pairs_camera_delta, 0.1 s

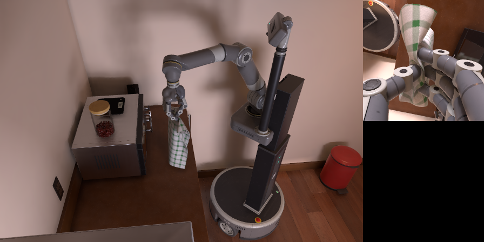R -36 -37 1416, 2 77 64, -95 21 -23, 1, tips 0 -15 175, 30 0 176, 0 9 179, -30 0 176. Camera 2166, -1 -77 -64

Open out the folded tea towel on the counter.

position x=+0 y=-2 z=+1 rotation rx=+0.1 ry=+7.3 rz=+6.1 grip=-1 thumb thumb_x=+0 thumb_y=+8 thumb_z=-4 index index_x=+0 index_y=+0 index_z=+0 middle middle_x=+0 middle_y=-10 middle_z=-4 ring ring_x=+0 ring_y=-1 ring_z=-1
